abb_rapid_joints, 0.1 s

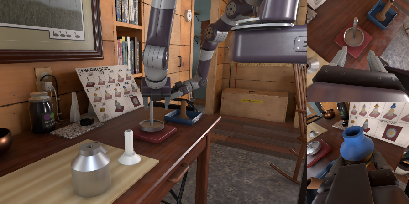R joints 33 83 26 55 -85 -66 17, 547 -264 861, 66 66 -37, 71 -71 0, 79. L joints 10 11 90 69 97 36 15, 386 113 915, 31 -54 -78, -87 -49 0, 63. Torso joints 834. Base. Camera 12 752 1103, 50 -83 -23, -86 -52 -1
T_ROB_R: MoveAbsJ [33.1,83.2,25.9,54.9,-84.7,-65.7,17.1], vmax, fine, tool0;
T_ROB_R: g_MoveTo 79.0;
T_ROB_L: MoveAbsJ [10.1,11.3,90.4,68.6,97.3,36.3,15.4], vmax, fine, tool0;
T_ROB_L: g_MoveTo 63.2;
Set_torso [833.9];
Set_base [0.0,0.0,0.0];

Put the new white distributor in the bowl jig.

T_ROB_R: MoveAbsJ [33.1,83.2,25.9,55.0,-84.6,-65.8,17.0], vmax, fine, tool0;
T_ROB_R: g_MoveTo 68.0;
T_ROB_L: MoveAbsJ [21.4,15.5,83.4,70.1,84.0,37.9,18.0], vmax, fine, tool0;
T_ROB_L: g_MoveTo 59.2;
Set_base [0.1,0.0,0.0];
